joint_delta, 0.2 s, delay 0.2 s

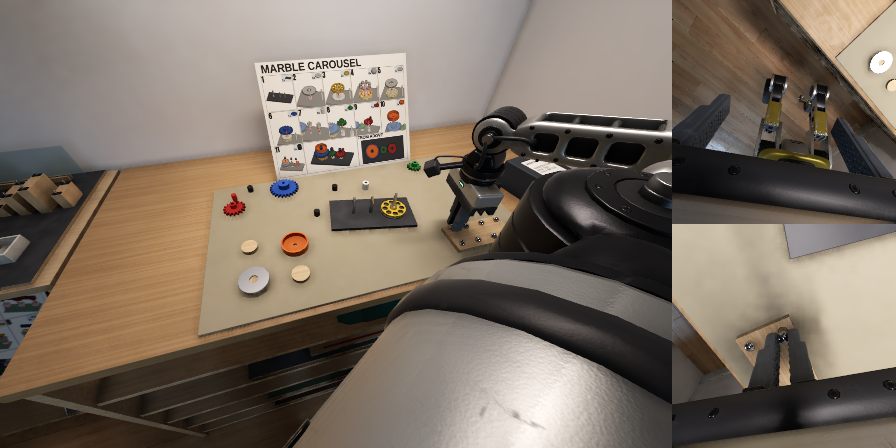R joints 88 125 -101 121 -96 79 -51, 176 -513 843, -1 -1 -100, 75 -66 0, 11. L joints 121 40 -81 114 124 -105 81, 317 128 1114, 0 0 -100, 0 -100 0, 110. Torso joints 356. Base. Head -46 46. Camera 96 -58 1230, 49 -50 -72, -72 -70 0

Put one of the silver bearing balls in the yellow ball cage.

R495415599478551580559489 L499500500500499500500500 B500500500
